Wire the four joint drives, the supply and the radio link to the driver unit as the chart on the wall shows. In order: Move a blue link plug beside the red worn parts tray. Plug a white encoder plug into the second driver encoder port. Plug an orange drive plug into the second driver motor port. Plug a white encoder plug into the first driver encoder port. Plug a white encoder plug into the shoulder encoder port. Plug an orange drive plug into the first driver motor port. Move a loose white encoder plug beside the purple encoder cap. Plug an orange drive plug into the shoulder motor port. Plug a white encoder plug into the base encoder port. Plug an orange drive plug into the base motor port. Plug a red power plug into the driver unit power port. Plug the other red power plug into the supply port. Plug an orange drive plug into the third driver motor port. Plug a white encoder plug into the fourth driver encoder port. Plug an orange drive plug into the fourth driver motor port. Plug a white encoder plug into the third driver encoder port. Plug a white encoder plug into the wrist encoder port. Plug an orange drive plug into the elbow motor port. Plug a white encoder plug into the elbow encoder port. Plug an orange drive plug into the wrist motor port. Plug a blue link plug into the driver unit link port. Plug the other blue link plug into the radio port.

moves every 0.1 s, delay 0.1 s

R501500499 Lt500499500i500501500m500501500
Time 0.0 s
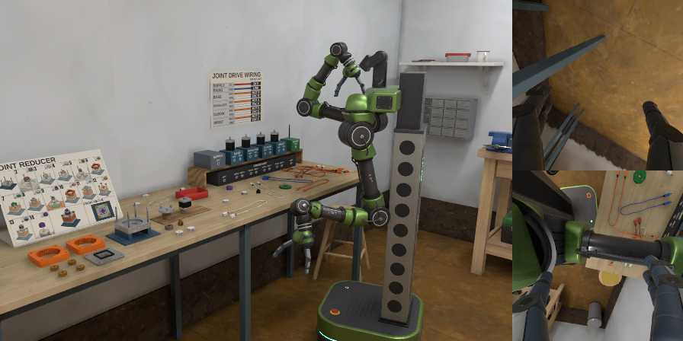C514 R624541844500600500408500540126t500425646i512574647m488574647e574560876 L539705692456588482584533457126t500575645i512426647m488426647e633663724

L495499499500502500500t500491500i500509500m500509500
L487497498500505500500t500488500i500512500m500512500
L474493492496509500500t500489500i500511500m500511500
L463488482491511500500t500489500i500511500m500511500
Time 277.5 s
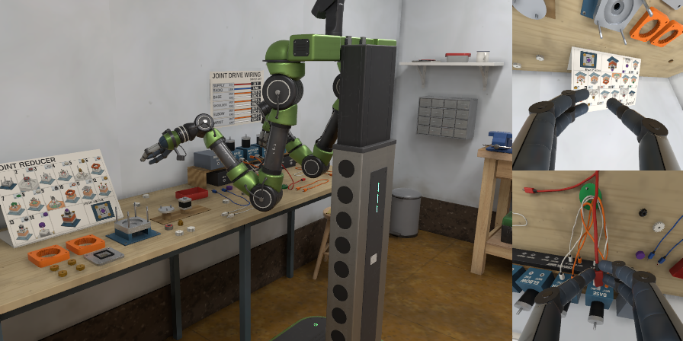C514 R512602804481594529447516417006t500489644i512510646m488513647e568612741 L402587661422560517463477410024t500521646i512480646m488480646e511617646

R465541494492502497500
R464540497492503497500
R462540499491504497500
R460540502490505497500
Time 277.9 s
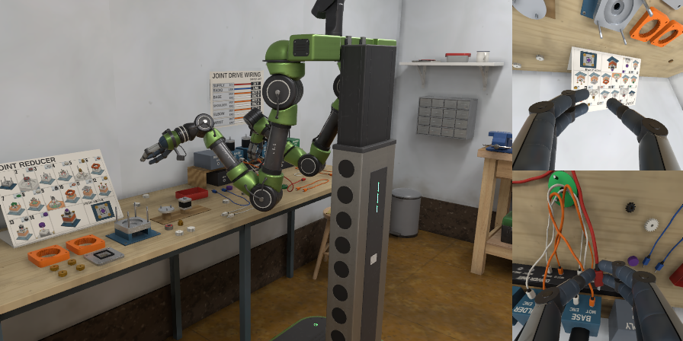C514 R499617802486597520445510417006t500489644i512510646m488513647e564610741 L402587661422560517463477410024t500521646i512480646m488480646e511617646

R460539504490506496500
R461541506489507494500
R463542507489507492500
R470539507491506494500
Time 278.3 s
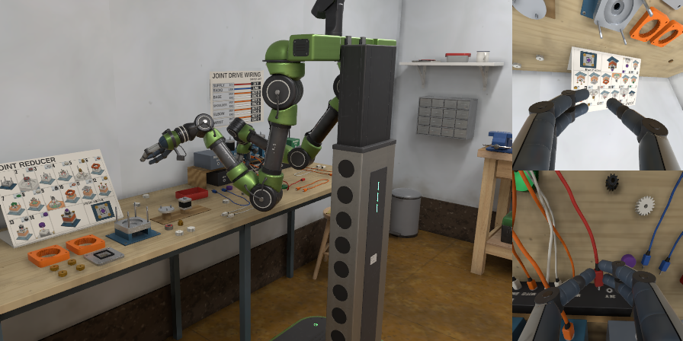C514 R486631803493599510440503420006t500489644i512510646m488513647e553603746 L402587661422560517463477410024t500521646i512480646m488480646e511617646

R478533506494504496500
R487524504
R492515502
R497508501
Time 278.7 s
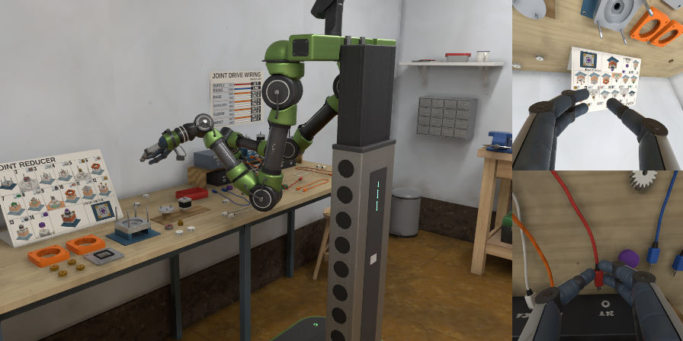C514 R476645805500600501435501424006t500489644i512510646m488513647e542594752 L402587661422560517463477410024t500521646i512480646m488480646e511617646

hold
hold
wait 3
R500499499
R499498499
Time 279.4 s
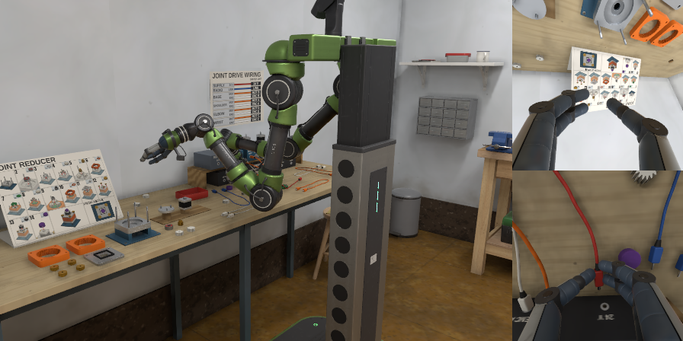C514 R475646805500600501436500424006t500489644i512510646m488513647e542594752 L402587661422560517463477410024t500521646i512480646m488480646e511617646

hold
hold
hold
R498499501500500501500
R493499503
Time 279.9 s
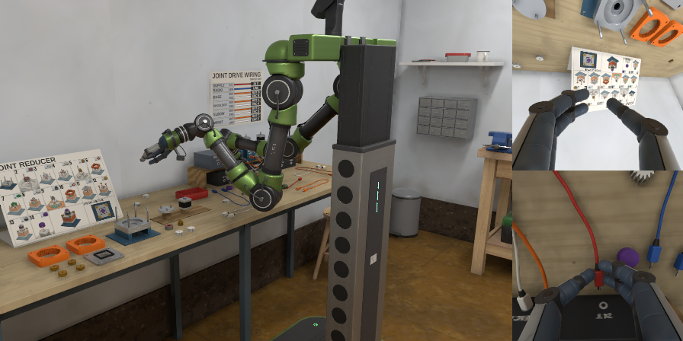C514 R475646805500600501436500424006t500489644i512510646m488513647e541593752 L402587661422560517463477410024t500521646i512480646m488480646e511617646

R488499506
R485500508501500501500
R486499509501500502500
R489499508
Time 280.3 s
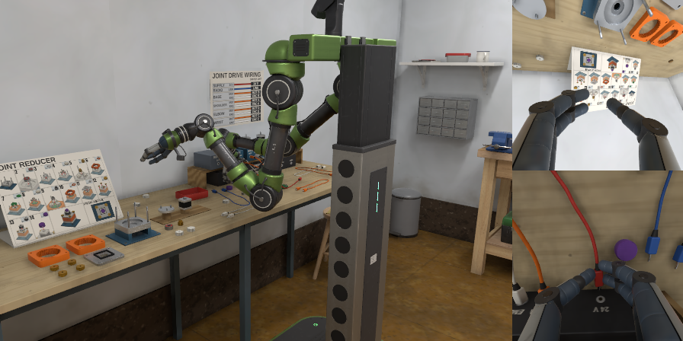C514 R471646807499600501436500424006t500489644i512510646m488513647e538589754 L402587661422560517463477410024t500521646i512480646m488480646e511617646

R493499507
R495499505
R497499504501499502500
R497499504
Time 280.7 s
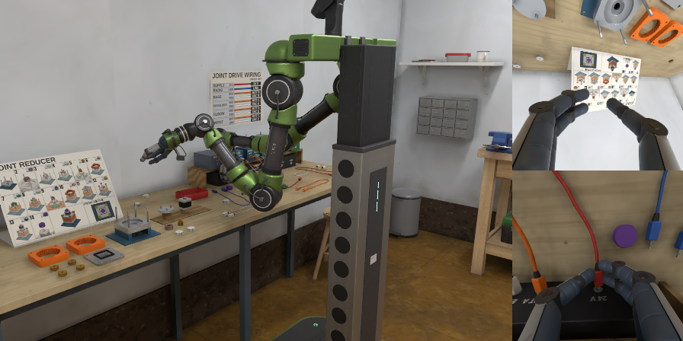C514 R467646810498600502435500424006t500489644i512510646m488513647e534585756 L402587661422560517463477410024t500521646i512480646m488480646e511617646

R497499503502500502500
hold
R498498502
hold
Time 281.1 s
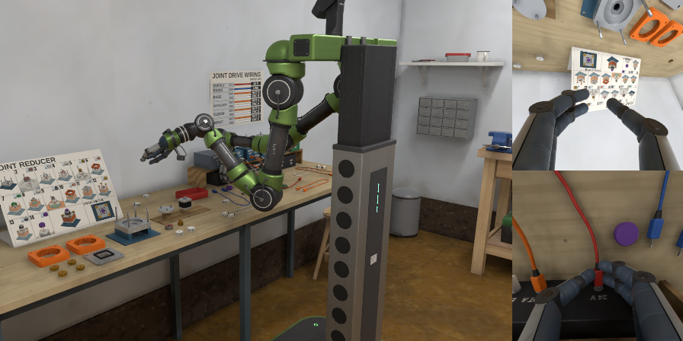C514 R467646810496600503436500423006t500489644i512510646m488513647e535585756 L402587660422560517463477410024t500521646i512480646m488480646e511617646

hold
R501497499500500500500
R503496497499500500500
R502497498
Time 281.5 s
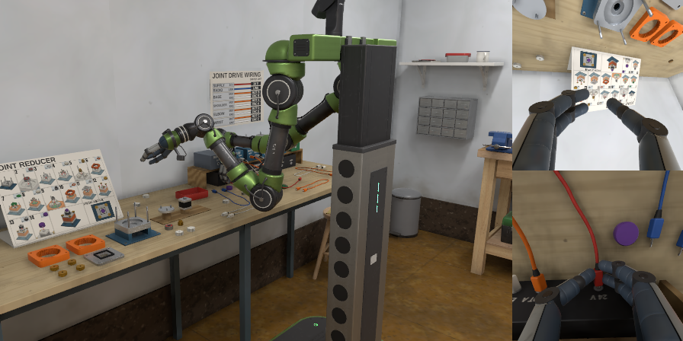C514 R467646810496600503436500423006t500489644i512510646m488513647e535585756 L402587661422560517463477410024t500521646i512480646m488480646e511617646

R501498500
R499498502
R498498502501499501500
R497498502
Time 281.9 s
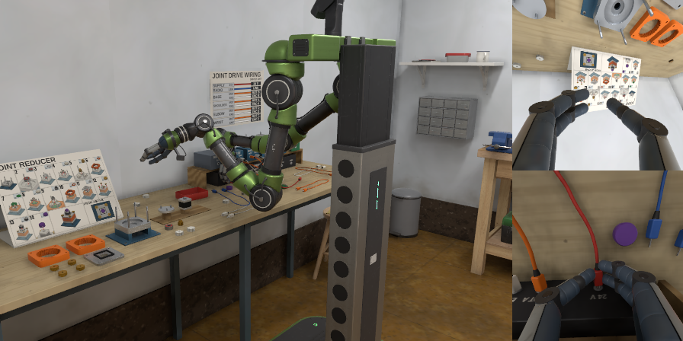C514 R467646810497600502436499424006t500488644i512510646m488513647e535585756 L402587661422560517463477410024t500521646i512480646m488480646e511617646

hold
R498498502501500501500
hold
hold
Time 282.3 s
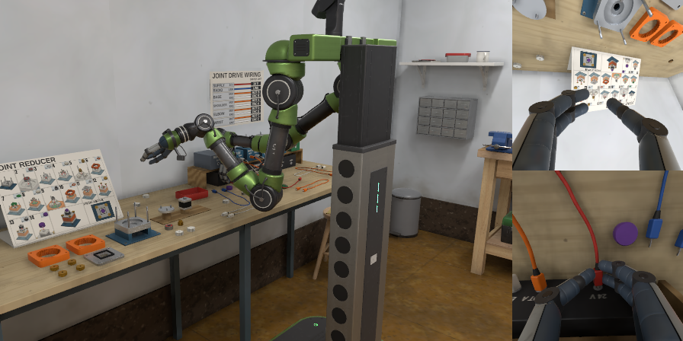C514 R467646810497600502436500423006t500488644i512510646m488513647e534585756 L402587660422560517463477410024t500521646i512480646m488480646e511617646

R500498501
R501499499500500501500
R502500498499500500500
R503501497
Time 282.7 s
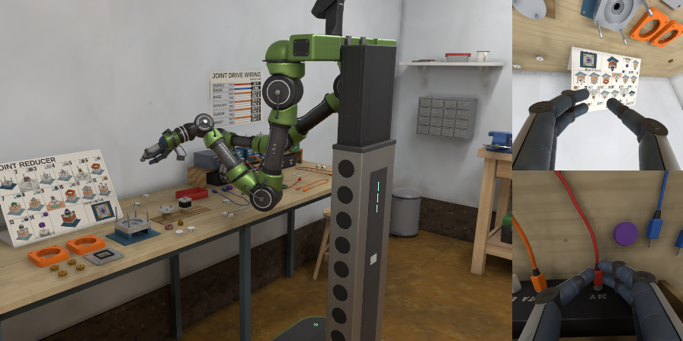C514 R467646810496600503436500423006t500488644i512510646m488513647e535586756 L402587661422560517463477410024t500521646i512480646m488480646e511617646

R502501498
R500500499
R498499501501500500500
R497499502501500501500
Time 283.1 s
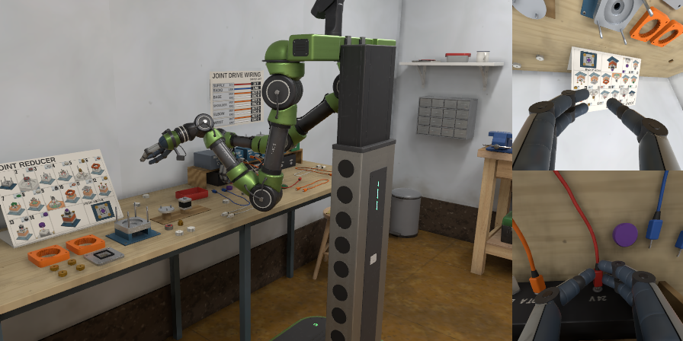C514 R467646810497600502436499423005t500488644i512510646m488512647e535586756 L402587661422560517463477410024t500521646i512480646m488480646e511617646

hold
R498499503
hold
hold
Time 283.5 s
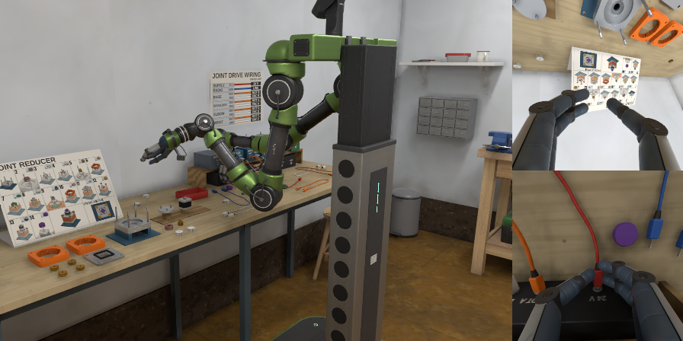C514 R467647810497600502436500423005t500488644i512510646m488512647e534585756 L402587660422560517463477410024t500521646i512480646m488480646e511617646

R501498499
R503497497500500500500
R501497498
R500498499
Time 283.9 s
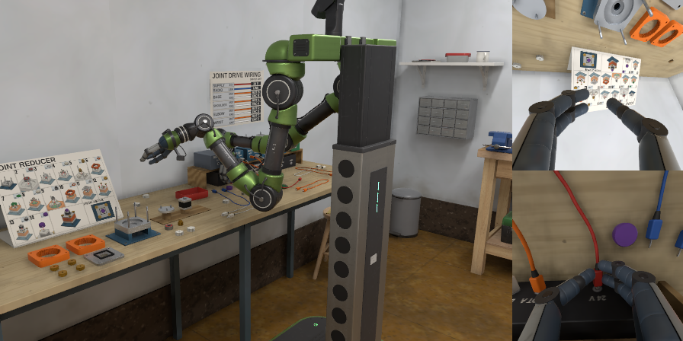C514 R467646810496600503436500423005t500488644i512509646m488512647e535586756 L402587661422560517463477410024t500521646i512480646m488480646e511617646

R498498501
R497498502501500501500
R497498502501500502500
hold
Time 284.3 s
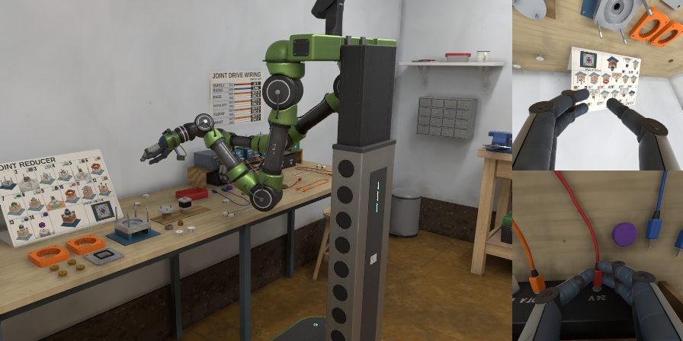C514 R467646810497600502436500423005t500488644i512509646m488512647e534585756 L402587660422560517463477410024t500521646i512480646m488480646e511617646

hold
hold
R501498500500500500500
R504497496
R510498491
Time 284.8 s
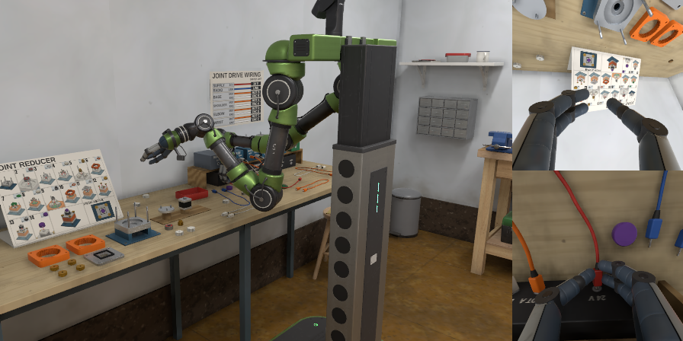C514 R467646810496600502436500423005t500488644i512509646m488512647e534585756 L402587661422560517463477410024t500521646i512480646m488480646e511617646

R515498486
R514498488
hold
R504500498499500499500
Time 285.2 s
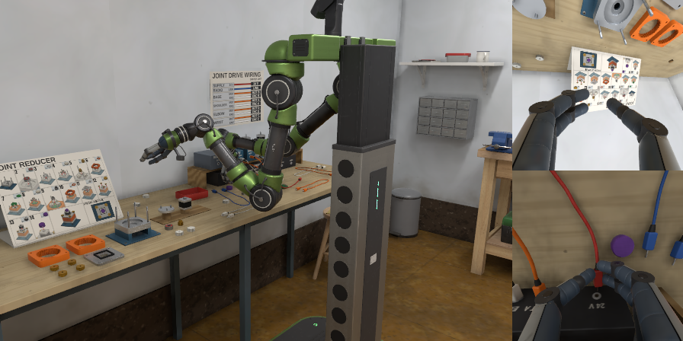C514 R470646806496600503436500423004t500488644i512508645m488512647e539591753 L402587661422560517463477410024t500521646i512480646m488480646e511617646

R501500500
hold
hold
hold
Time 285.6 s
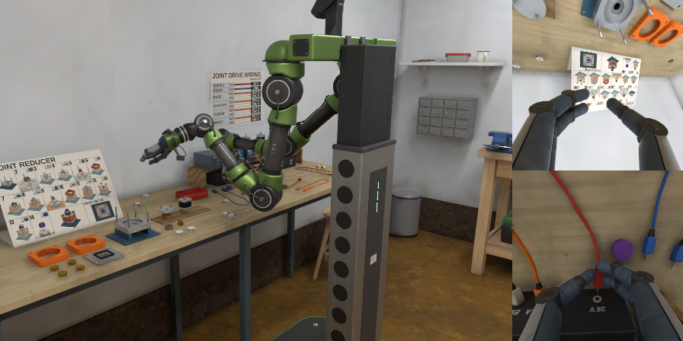C514 R471646806497600502436499423003t500489644i512507645m488513647e539591753 L402587661422560517463477410024t500521646i512480646m488480646e511617646

hold
hold
hold
hold
R503500502
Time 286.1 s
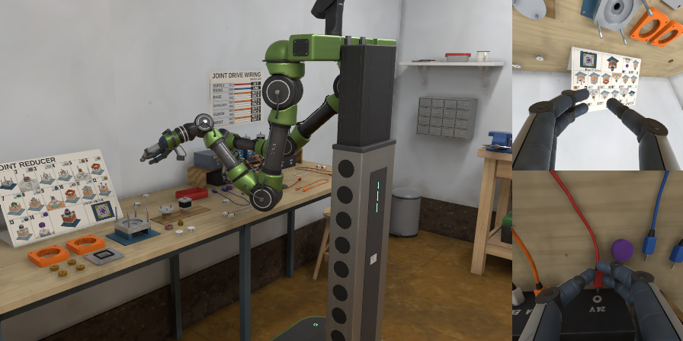C514 R471646806497600502436499423003t500489644i512507645m488513647e539591753 L402587661422560517463477410024t500521646i512480646m488480646e511617646

R505501505501500501500t500510496
R508504508t500509496i500494498m500491496
R509507509501501501500t500508496i500495498
R507509508501501501500t500507497m500492496
